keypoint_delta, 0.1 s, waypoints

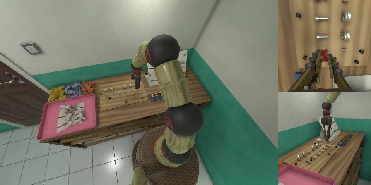R -17 815 566, -1 100 0, -24 0 97, 15. Base. Camera 931, 0 85 52, 100 0 0

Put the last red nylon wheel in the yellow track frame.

R567497490500500505504500490 B500499500
